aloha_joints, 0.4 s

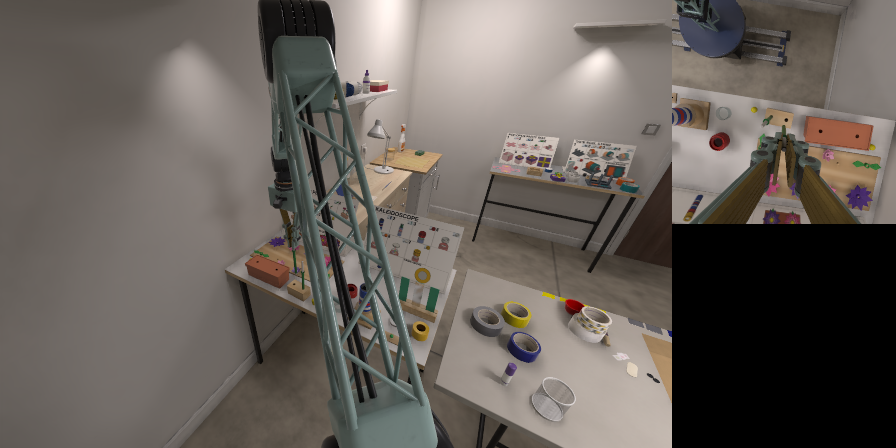R joints 43 42 94 0 44 46, 638 -565 262, 0 0 -100, 100 2 0, 6. Torso joints 230. Base. Camera 26 132 884, 44 -74 -51, -86 -51 0
[0.749, 0.740, 1.634, 0.000, 0.767, 0.801, 0.04, 0.230, 0.000, 0.000, 0.000]

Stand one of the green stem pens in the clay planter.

[0.748, 0.742, 1.632, 0.000, 0.767, 0.803, 0.00, 0.230, 0.027, 0.000, 0.000]
